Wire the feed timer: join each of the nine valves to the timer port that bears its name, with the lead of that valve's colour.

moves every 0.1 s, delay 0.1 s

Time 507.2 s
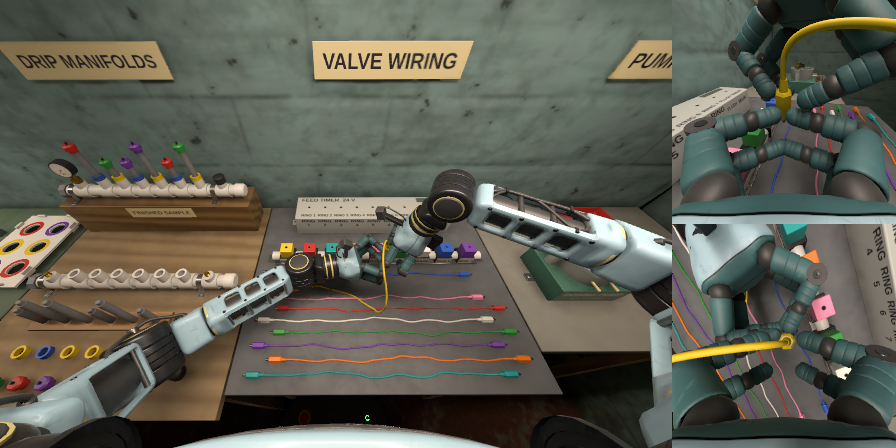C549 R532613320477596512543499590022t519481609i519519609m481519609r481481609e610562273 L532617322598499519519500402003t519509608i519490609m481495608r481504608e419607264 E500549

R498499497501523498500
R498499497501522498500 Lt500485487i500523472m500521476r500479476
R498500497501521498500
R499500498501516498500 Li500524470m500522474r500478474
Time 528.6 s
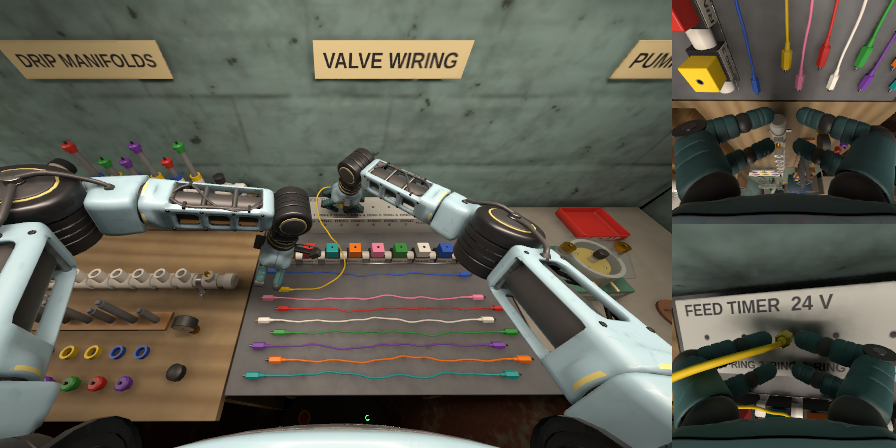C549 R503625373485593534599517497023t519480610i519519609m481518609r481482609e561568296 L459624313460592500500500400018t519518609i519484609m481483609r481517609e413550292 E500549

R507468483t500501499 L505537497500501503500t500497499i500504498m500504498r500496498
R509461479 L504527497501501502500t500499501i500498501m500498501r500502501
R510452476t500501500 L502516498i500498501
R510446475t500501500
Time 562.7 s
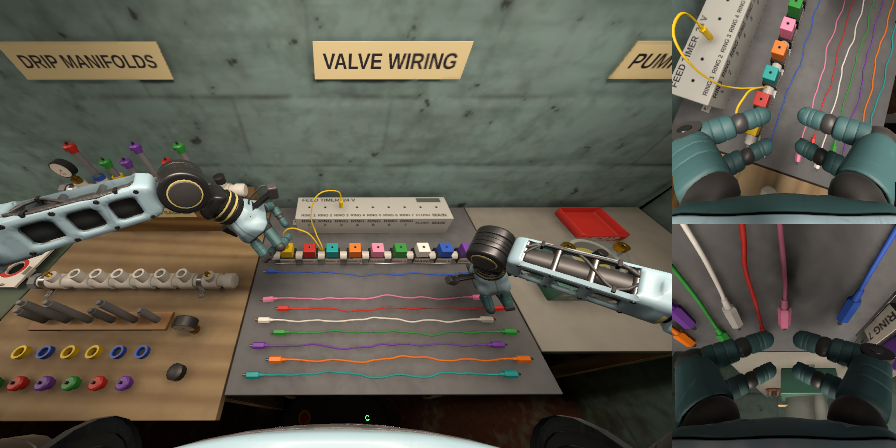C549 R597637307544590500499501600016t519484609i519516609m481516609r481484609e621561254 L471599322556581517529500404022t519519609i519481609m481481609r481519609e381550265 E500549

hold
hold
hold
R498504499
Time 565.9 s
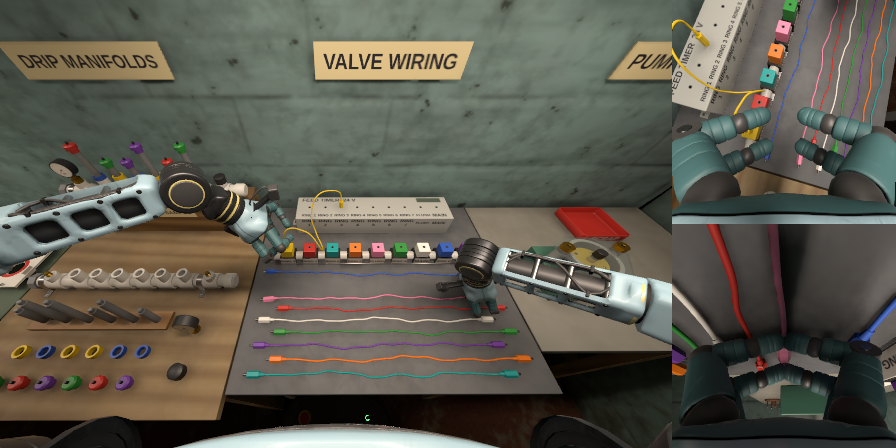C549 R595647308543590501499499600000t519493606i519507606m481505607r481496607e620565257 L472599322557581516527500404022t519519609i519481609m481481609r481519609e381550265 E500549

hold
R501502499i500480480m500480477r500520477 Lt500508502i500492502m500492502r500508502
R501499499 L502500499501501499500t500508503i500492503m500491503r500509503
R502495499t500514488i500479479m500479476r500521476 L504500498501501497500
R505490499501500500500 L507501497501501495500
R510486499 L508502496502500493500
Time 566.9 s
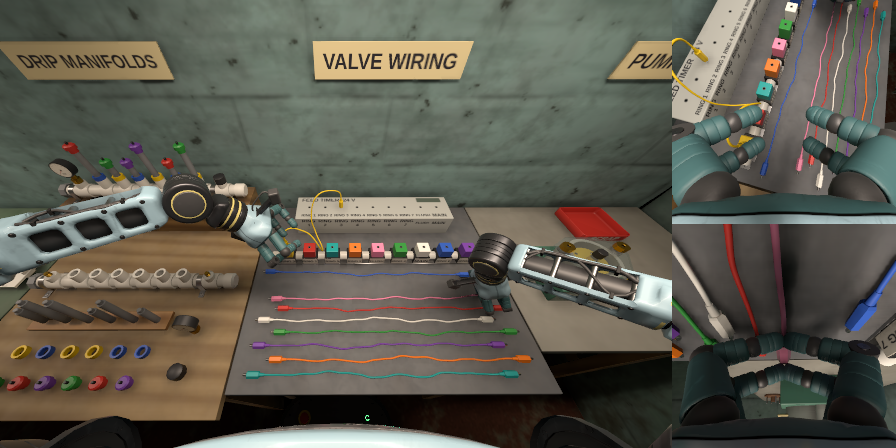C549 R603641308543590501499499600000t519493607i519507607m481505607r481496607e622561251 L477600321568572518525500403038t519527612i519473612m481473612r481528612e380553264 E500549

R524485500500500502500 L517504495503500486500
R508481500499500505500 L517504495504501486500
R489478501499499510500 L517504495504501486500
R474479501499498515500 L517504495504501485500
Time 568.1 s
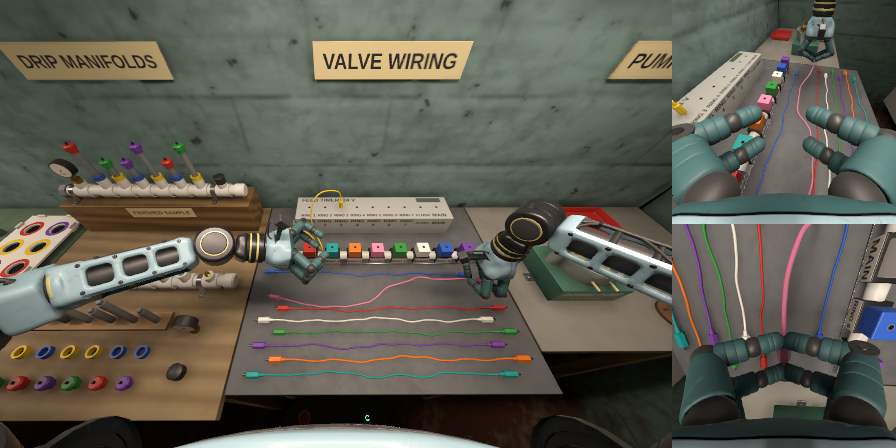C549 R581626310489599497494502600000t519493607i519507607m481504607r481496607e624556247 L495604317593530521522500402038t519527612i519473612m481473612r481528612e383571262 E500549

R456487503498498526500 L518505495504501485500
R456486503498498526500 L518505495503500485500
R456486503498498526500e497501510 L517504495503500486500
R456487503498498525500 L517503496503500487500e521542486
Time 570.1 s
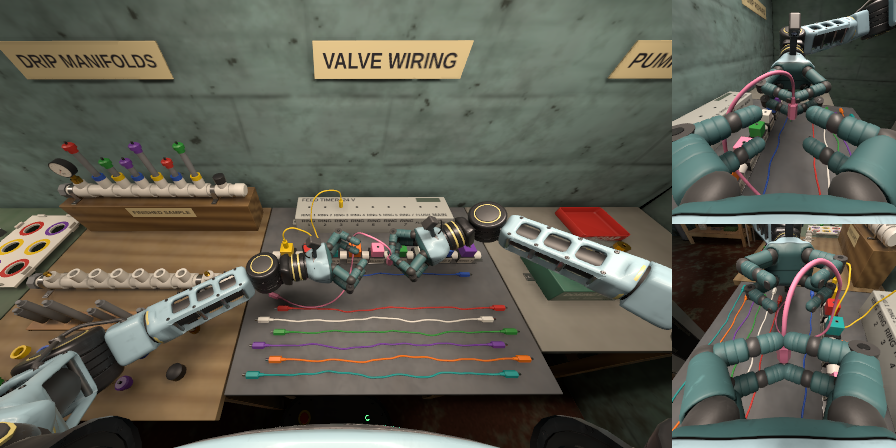C549 R528610314411544485483500599000t519493607i519507607m481505608r481496608e617567260 L515606315598501520520500402038t519527612i519473612m481473612r481528612e400598259 E500549

L505503499500500498500t500498498i500501498m500502498r500498498
L512508499501500496500t500497499i500502499m500502499r500498499
L522514499501501494500t500494497i500510496m500510496r500490496
L529519499502501492500t500498498i500503498m500503498r500497498
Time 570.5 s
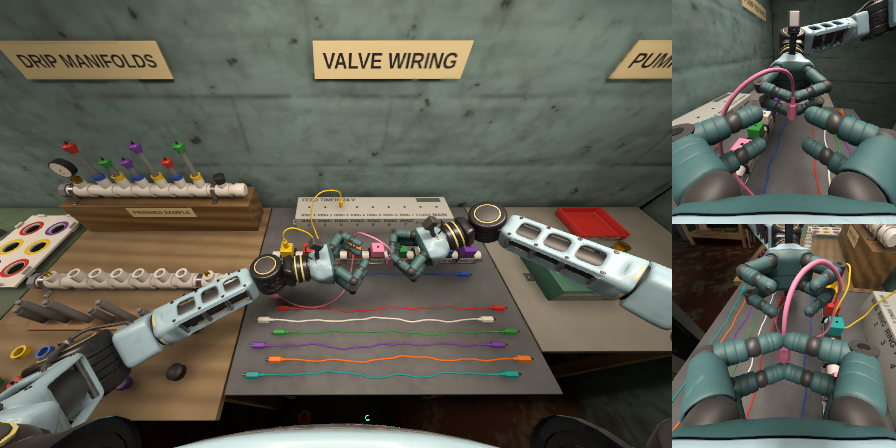C549 R528610314411544485483500599000t519493607i519507607m481505608r481496608e617568260 L519608315598497520520500402032t519524610i519475610m481475610r481525610e404602258 E500549

L533521499502501492500t500497499i500502499m500503499r500498499
L533519498501500493500t500497499i500505498m500505498r500495498
L528515498501500495500t500489494i500516491m500515491r500484491e534514497
L523511498t500497499i500505498m500505498r500494498
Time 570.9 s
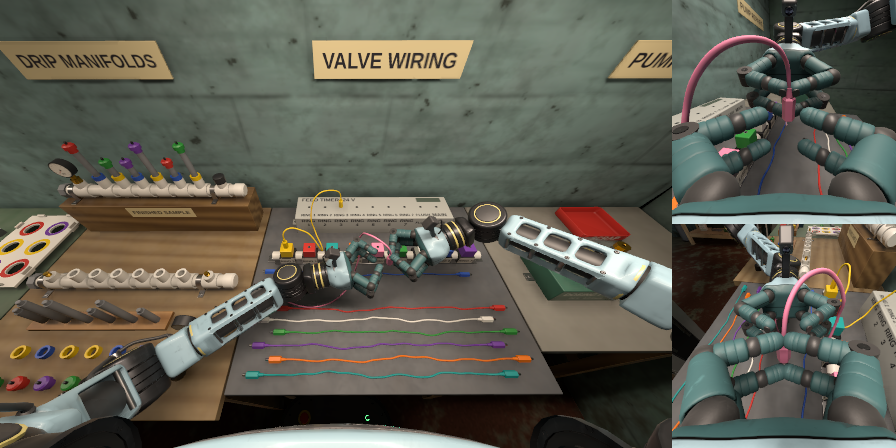C549 R528610314411544485483500599000t519493607i519507607m481505608r481496608e617568260 L529614315598489519519500402020t519519608i519483607m481483607r481518607e417611255 E500549

L516506499t500492496i500511494m500511494r500489494
L510503500t500503503i500493505m500493505r500507505
L505501500r500507504
Lt500505503m500492505
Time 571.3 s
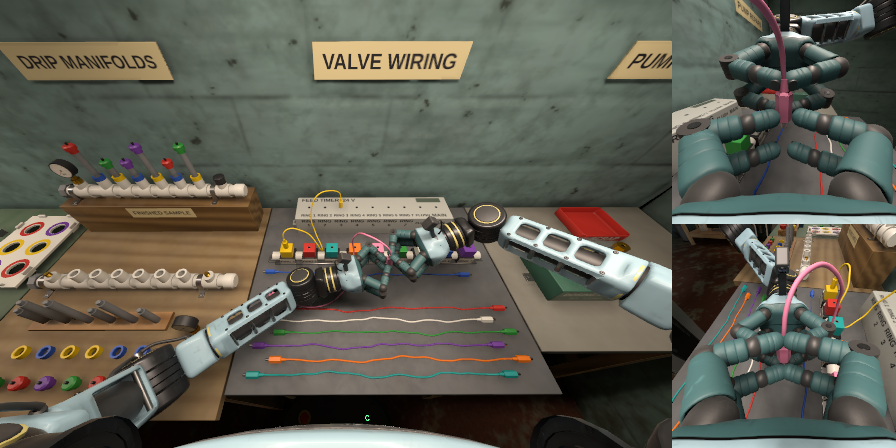C549 R528611314411544485483500599000t519493607i519507607m481505608r481496608e617568260 L533616315597488519519500402016t519517608i519485607m481485607r481515607e422612256 E500549

Li500496502r500504502
hold
hold
hold
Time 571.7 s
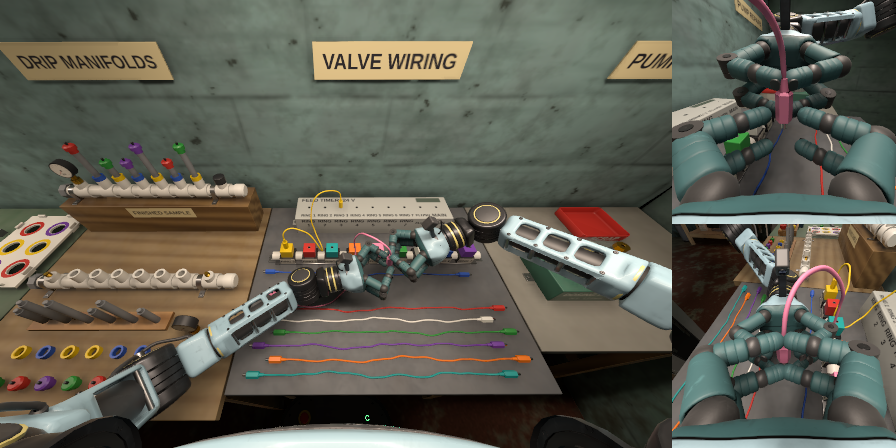C549 R528611314411544485483500599000t519493607i519507607m481505608r481496608e617568260 L534616315597488519519500402022t519519609i519481609m481481609r481519609e422612256 E500549

hold
hold
L498500499
hold
hold
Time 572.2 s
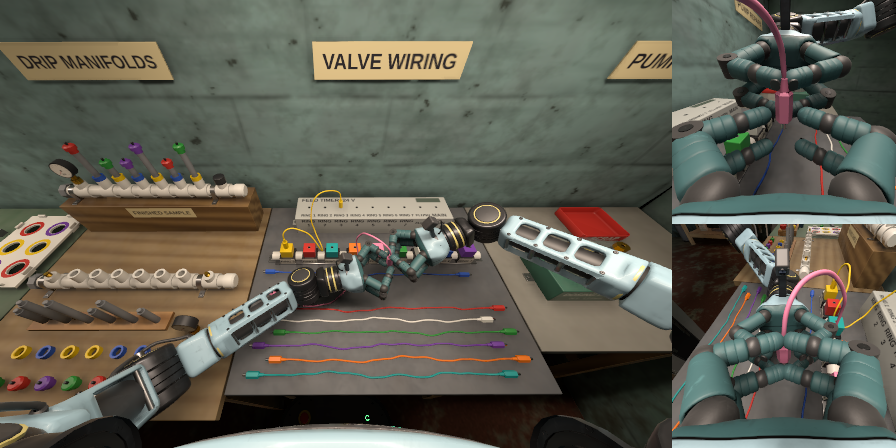C549 R528611314411544485483500599000t519493607i519507607m481505608r481496608e617568260 L533616315597488519519500402022t519519609i519481609m481481609r481519609e422612256 E500549

hold
Lt500495500i500505500m500505500r500495500
hold
Lt500495500i500505500m500505500r500495500
Lt500495500i500505500m500505500r500495500
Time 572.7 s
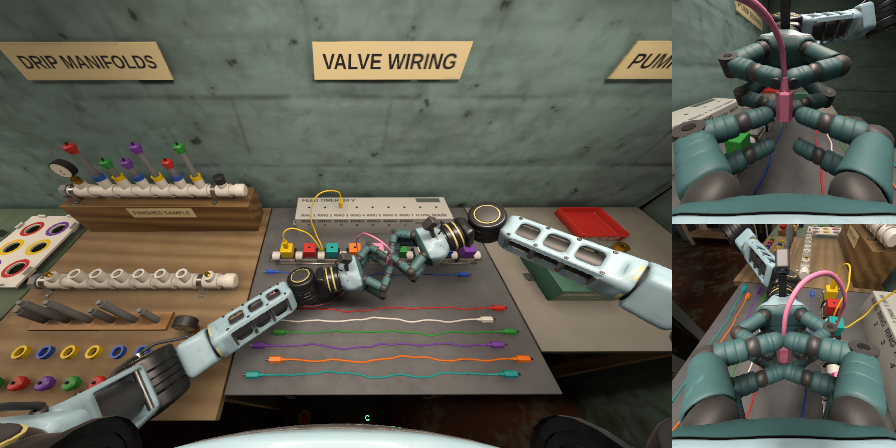C549 R528611314411544485483500599000t519493607i519507607m481505608r481496608e617568260 L533616315597488519519500402014t519515609i519485609m481485609r481515609e422612256 E500549

Lt500495500i500505500m500505500r500495500
Lt500497500i500505500m500505500r500495500
Lt500501499i500500499m500505500r500495500
Lt500501499i500499499m500505500r500495500
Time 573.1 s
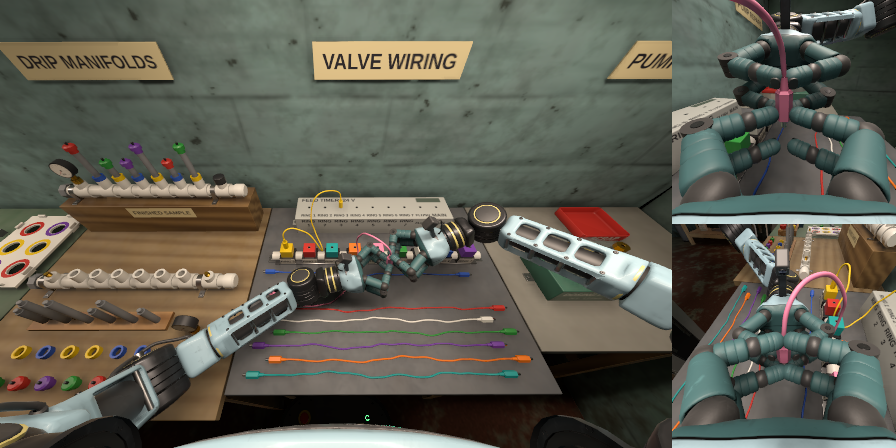C549 R528611314411544485483500599000t519493607i519507607m481505608r481496608e617568260 L533616315597488519519500402008t519512610i519488610m481490609r481510609e422612256 E500549

L500499499m500505500r500495500
Lt500496498i500506497m500503497r500497497
Lm500502497
hold
hold
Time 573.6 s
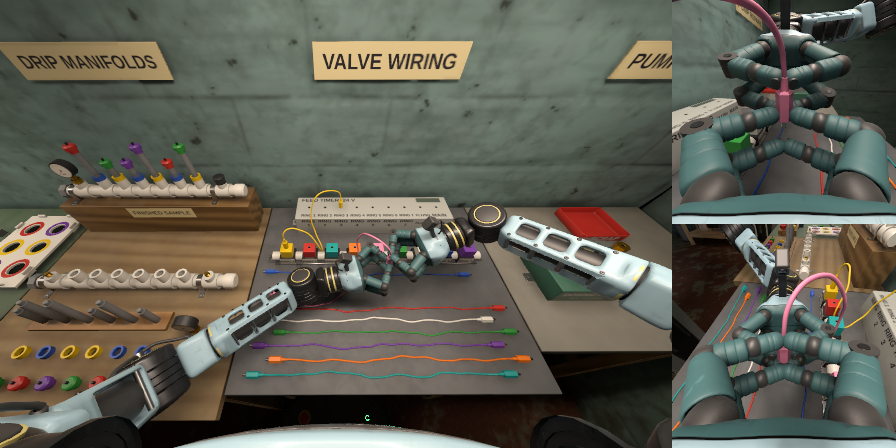C549 R528611314411544485483500599000t519493607i519507607m481505608r481496608e617568260 L533616315597488519519500402007t519512609i519489609m481494608r481507607e422612256 E500549

Rt500509492i500486487m500485486r500515486
Rt500501497i500495494m500496494r500504494 Lr500498499
Rt500492501i500508500m500509500r500491500
Rt500489502i500512502m500514501r500486501
Rt500488502i500514502r500487502
Rt500493502i500509502r500490502 Lm500502499
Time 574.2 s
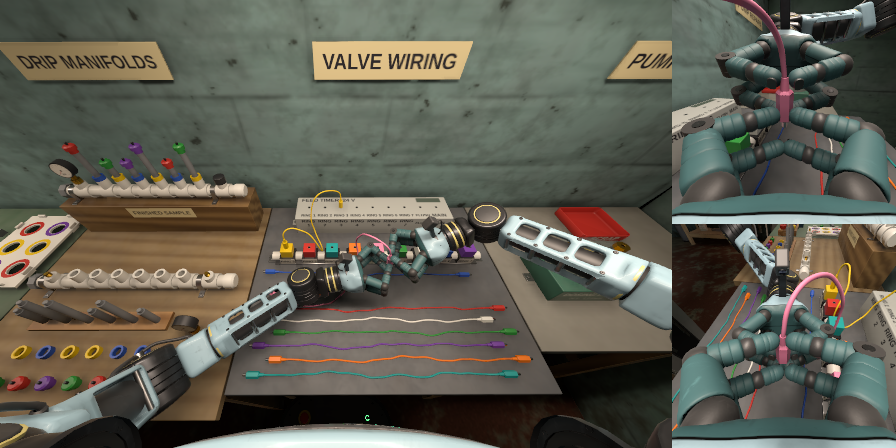C549 R528611314411544485483500599013t519485608i519514608m481513608r481487608e617568260 L533616315597488519519500402005t519511609i519490608m481494607r481507608e422612256 E500549

Rt500498501i500504501m500504501r500496501 Lt500497499i500504498
Lt500497498i500505497m500503498r500497498
Rt500501500i500499500 Lt500496498m500504498r500496498
Ri500499500 Li500506496m500505497r500495497
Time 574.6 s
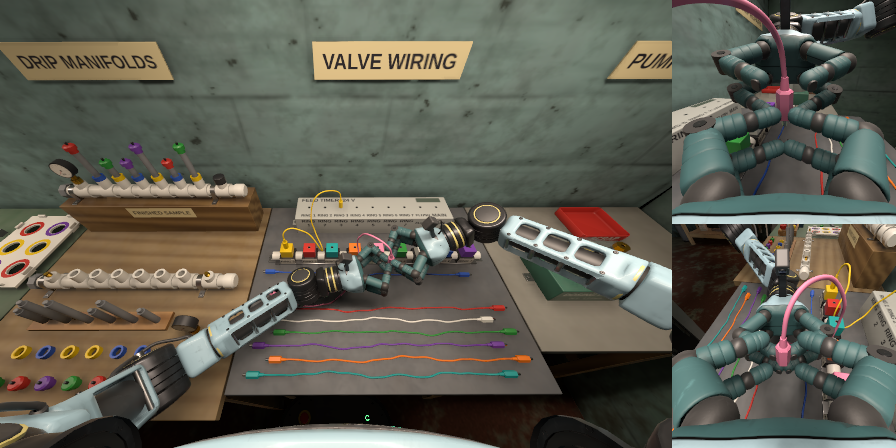C549 R528611314411544485483500599023t519481609i519520609m481519609r481481609e617568260 L533616315597488519519500402005t519511609i519490609m481494608r481506608e422612256 E500549

Lt500495497i500507495
Li500508495m500506496r500494496
R499499499500500499500
Lt500494496i500509494m500507495r500493495
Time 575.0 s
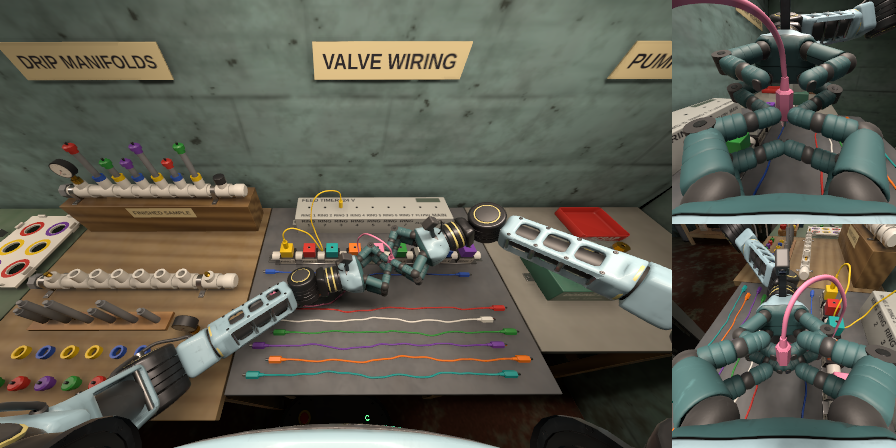C549 R528611314411544485483500599022t519481609i519519609m481519609r481481609e617568260 L533616315597488519519500402004t519510609i519490609m481494607r481506607e422612256 E500549

R500499499500502495500
R501499499500505490500 Lt500493496i500510493m500508494r500492494
R502499498500508485500
R502498498500510481500 Lt500493495i500512492m500509493r500491493
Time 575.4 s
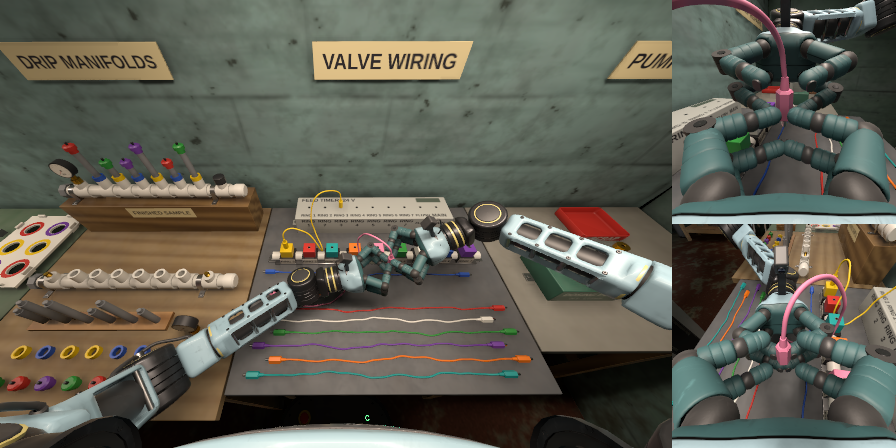C549 R529611314414550487486501599022t519481609i519519609m481519609r481481609e618566259 L533616315597488519519500402004t519510609i519490609m481495607r481506607e422612256 E500549

R502498498500512479500
R502498498500512478500 Lt500492494i500513490m500510492r500490492
R502498498499512478500
R503498498499512478500
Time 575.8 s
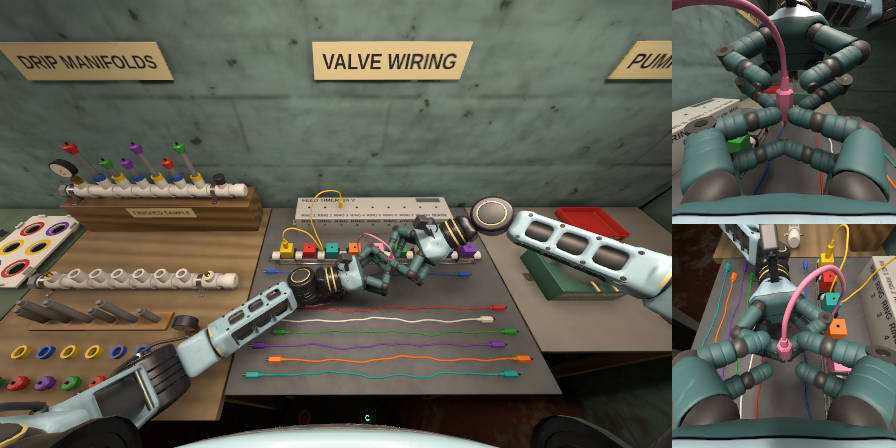C549 R530611314427568497499503600022t519481609i519519609m481519609r481481609e619561258 L533616315597488519519500402004t519510609i519490609m481495607r481505607e422612256 E500549

R503498498499513478500e497488509 Lt500491493i500514489m500511491r500489491
R502498499500513477500
R502499499500513477500 Lt500490492i500515487m500512490r500488490
R502500499500512477500
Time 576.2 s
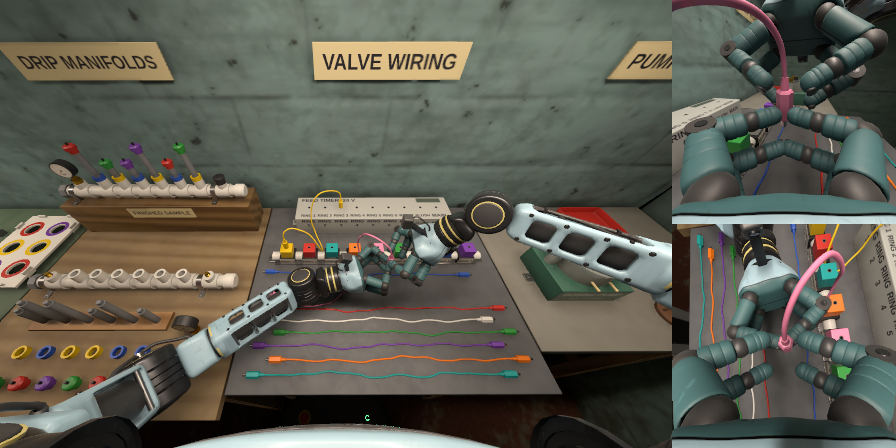C549 R531611314446584505513503599022t519481609i519519609m481519609r481481609e618558262 L533616315597488519519500402004t519510609i519490609m481495607r481505607e422612256 E500549

R502501498499512477500 Li500516486m500513489r500487489
R502501498499512477500 Lt500489491m500513488r500487488
R502502498500512479500 Li500517485r500486488
R502502498500510482500e484493523
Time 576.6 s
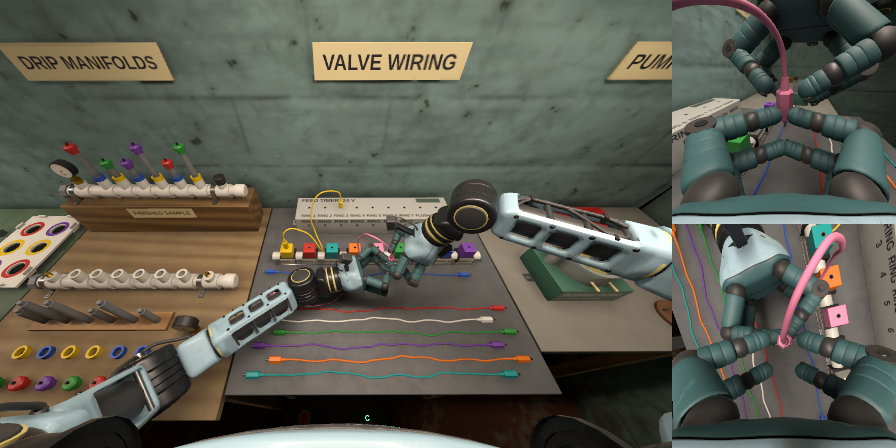C549 R533612314469595509526499597022t519481609i519519609m481519609r481481609e614556269 L534616315597488519519500402004t519510609i519490609m481495607r481505607e422612256 E500549

R501501498500507487500 Lt500488490i500518484m500514487r500485487
hold
Lt500488489i500519482m500515485r500485485
hold
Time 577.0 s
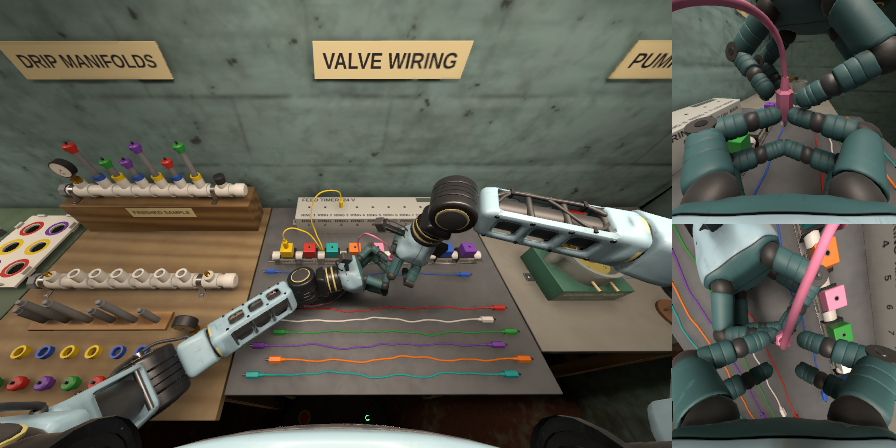C549 R534612313483598511533495594022t519481609i519519609m481519609r481481609e611554273 L534616315597488519519500402003t519510609i519490609m481495607r481505607e422612256 E500549

R500500499 Lt500487488i500519481m500516484r500484484
hold
hold
Rt500504500i500497500m500497500r500504500 Lt500486488i500520480m500517483r500483483
Rt500505500i500495500m500495500r500505500
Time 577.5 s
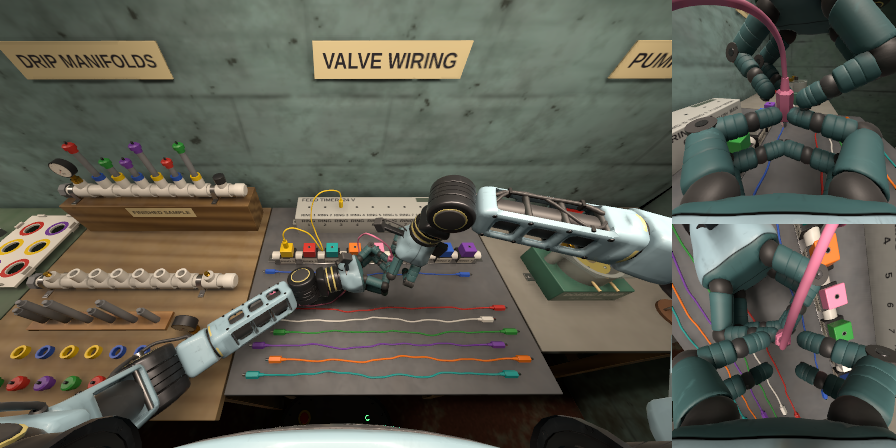C549 R534612313484598511533495594021t519482609i519519609m481519609r481481609e611554273 L534616315597488519519500402003t519510609i519491609m481495607r481505607e422612256 E500549

Rt500505500r500505500 Lt500486487i500521478m500518481r500482481
Rt500505500i500495500m500495500r500505500
Rt500505500i500495500m500495500r500505500
Rt500499500i500495500m500495500r500505500 Lt500485486i500522476m500518480r500481479
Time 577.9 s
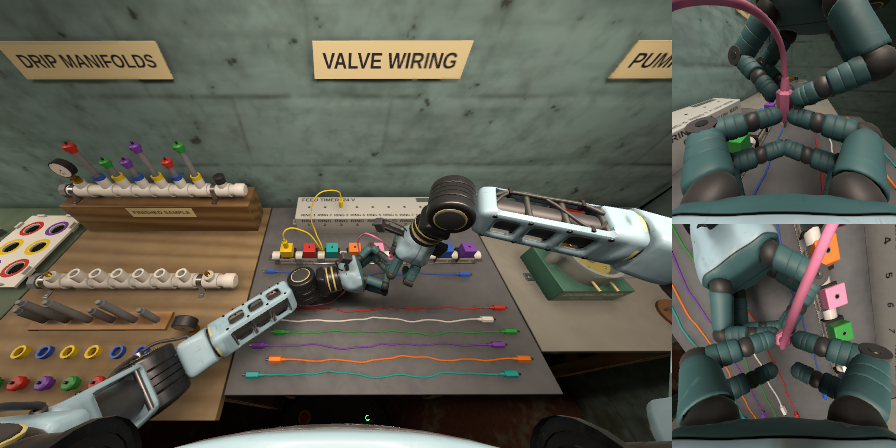C549 R534612313484598511533495594010t519487609i519513609m481513609r481487609e611554273 L534616315597488519519500402003t519510609i519491609m481496607r481505607e422612256 E500549

Rt500499500i500501500m500495500r500505500
Rm500495500r500505500 Lt500484485i500522475m500519479r500481478
Rm500495500r500505500
Ri500499500m500497500r500502500 Lt500484484i500523473m500520477r500480477
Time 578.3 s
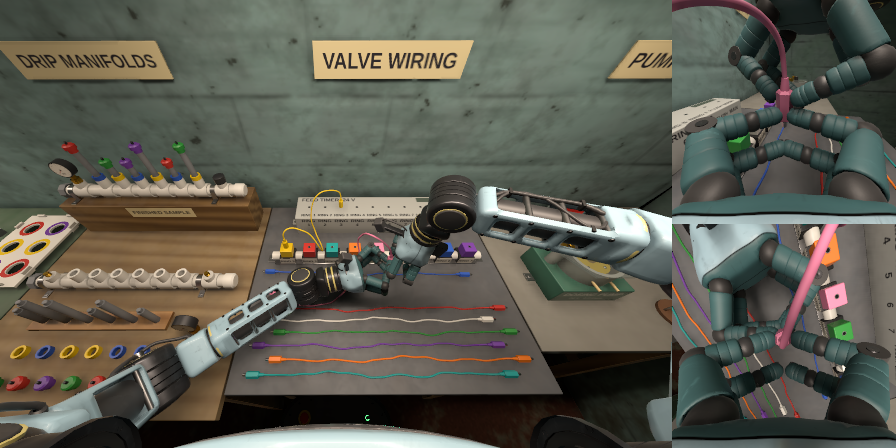C549 R534612313484598511533495594012t519486609i519514609m481508609r481493609e611554273 L534616315597488519519500402003t519510609i519491609m481496607r481505607e422612256 E500549

Rt500507495i500490493m500492493r500508493
Rt500513489i500480483m500484483r500516483
Rt500518483i500475473m500478473r500522473 Lt500483484i500523472m500520476r500479476
R499499499i500477475m500480475
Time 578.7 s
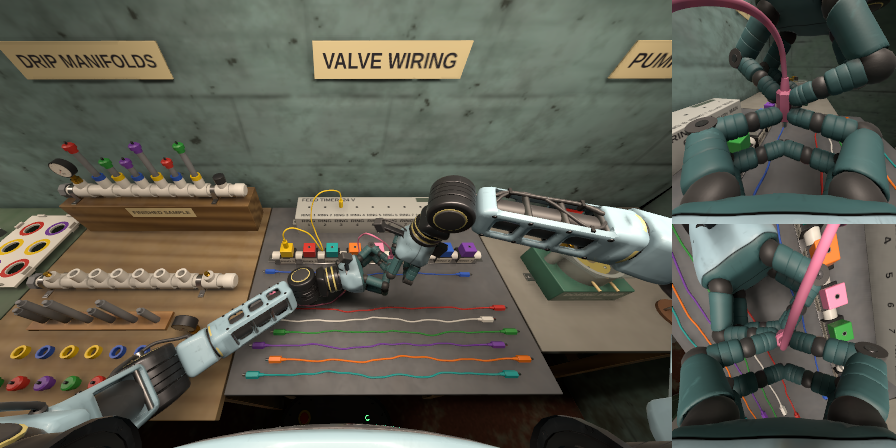C549 R534612313484598511533495594006t519488607i519511607m481505606r481495606e611554273 L534616315597488519519500402003t519510609i519491609m481496607r481505607e422612256 E500549

Ri500477476m500480477r500521477
Rt500516486r500520477
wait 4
R499498499
hold
hold
Lt500489491i500517485m500514487r500486487
Lt500498499i500503498m500503498r500497498
Lt500502500i500498500m500498500r500502500
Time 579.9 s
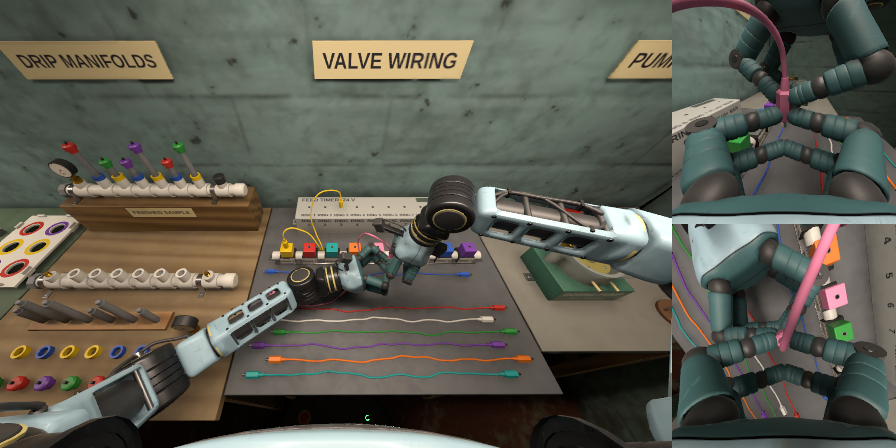C549 R534612313484598511533495594006t519489607i519510607m481505606r481496606e611554273 L533616315597488519519500402003t519510609i519491609m481495607r481505607e422612256 E500549

Lt500504500i500496500m500496500r500504500
Lt500508500i500492500m500490500r500510500
Lt500517502i500482501m500482502r500517502
Lt500513501i500486501r500516502
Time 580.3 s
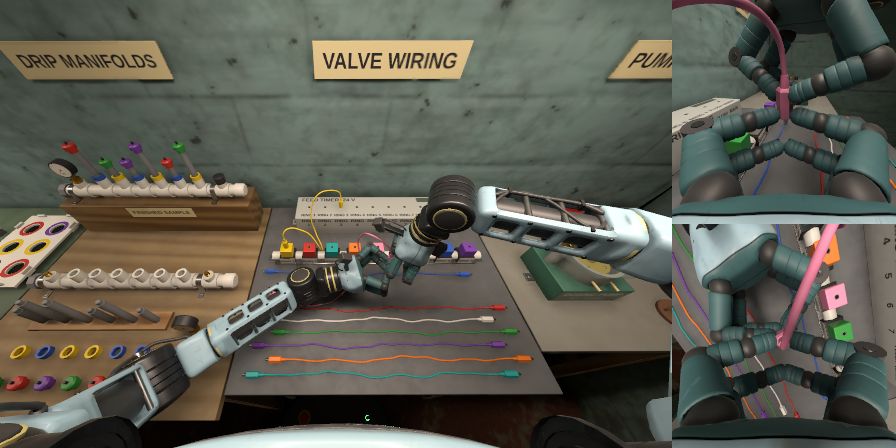C549 R534612313484598511533495594006t519489607i519510607m481505606r481496606e611554273 L533616315597488519519500402014t519516609i519486609m481489608r481511608e422612256 E500549

Lt500507501i500491501
Lt500501500
hold
L497499499m500498500
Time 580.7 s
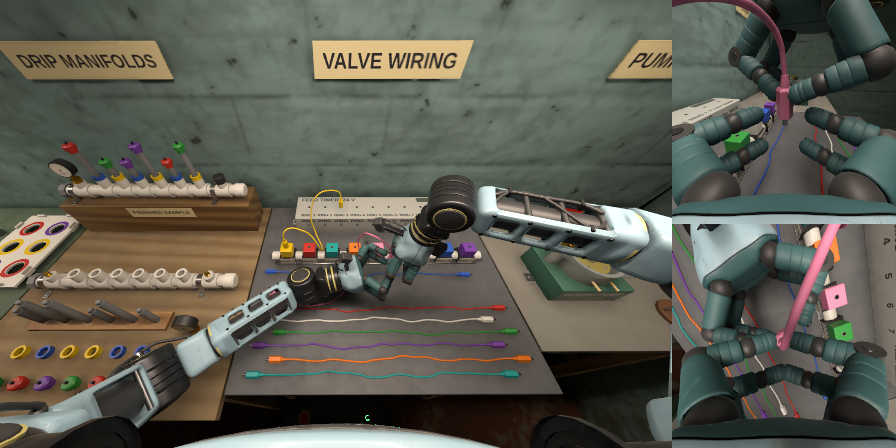C549 R534612313484598511533495594006t519489607i519510607m481505606r481496606e611554273 L534616315597488519519500402035t519526610i519474610m481476610r481525610e422612256 E500549

L493499499r500501500
R499498499 L485498499
L473495500
R500497499500501500500 L461490500
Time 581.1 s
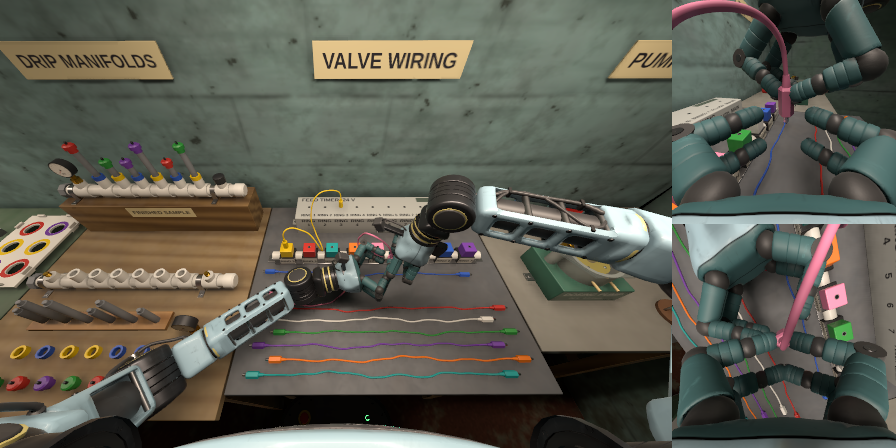C549 R534612313484598511533495594006t519489607i519510607m481505606r481496606e611554273 L530615315597488519519500402035t519526610i519474610m481475610r481525610e419611255 E500549

R502496501500502500500 L452483500500500501500
R507493504500505501500 L449480499500500504500
R515488510501509502500 L453480498499501508500e455474497
R524483515501514503500 L460484498499501513500
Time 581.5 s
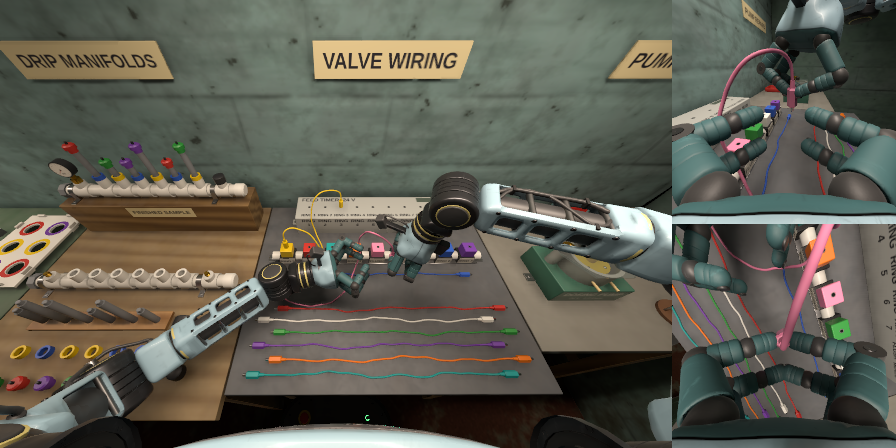C549 R536610315483598512537495593006t519489607i519510607m481505606r481496606e612553272 L514610315598492519519500402035t519526610i519474610m481475610r481525610e405606252 E500549

R532478521501519503500 L470489496498502518500
R537475524501523504500 L476493496498502522500
R539473526501524504500 L479495496498502524500
R540475528501524504500 L480497496498502525500
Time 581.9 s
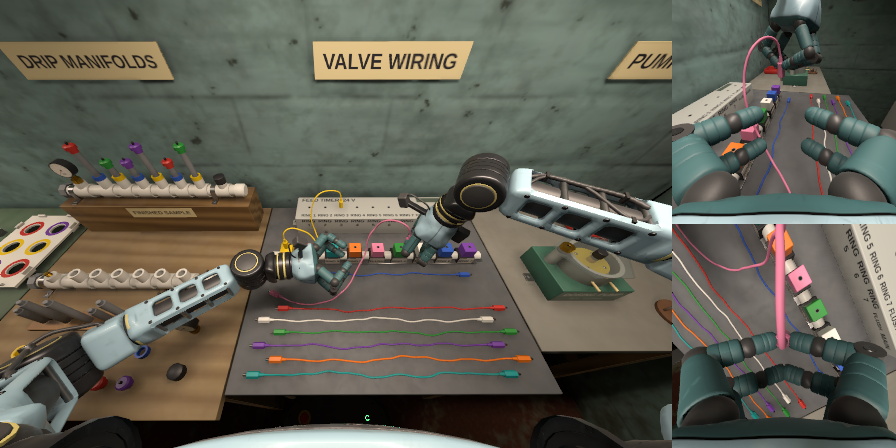C549 R547603322482597517558496582006t519489607i519510607m481505606r481496606e617552266 L506608314598514517517502401035t519526610i519474610m481475610r481525610e392591258 E500549

R538481531501523504500 L480497496498502526500
R535490537501522503500 L480497496497501526500
R530501544501520503500 L481497496497501526500
R527512550501518503500 L481498496497501526500
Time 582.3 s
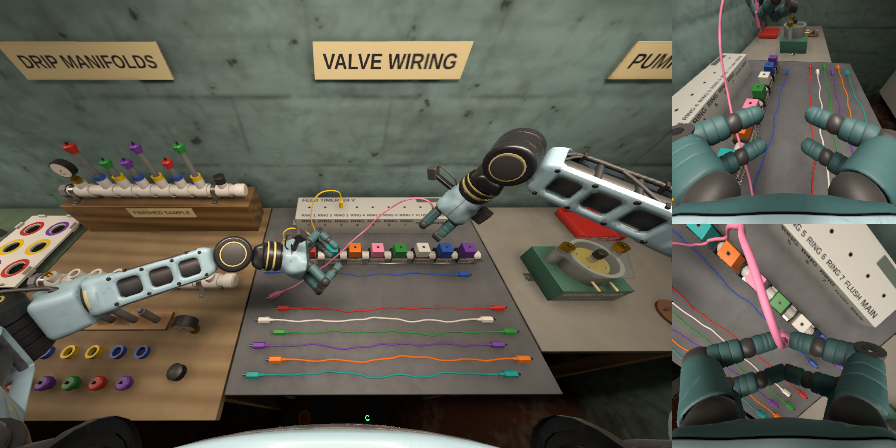C549 R558599334483596521576499565006t519489607i519510607m481505606r481496606e617551265 L499608313590541514514504401035t519526610i519474610m481475610r481525610e386574265 E500549

R524520554502517502500e487504521 L481498497497501527500
R522524556502516502500 L482498497497501527500
R521526557502515502500 L482498497498501527500e505476516
R520528555502514502500 L482497496498501526500
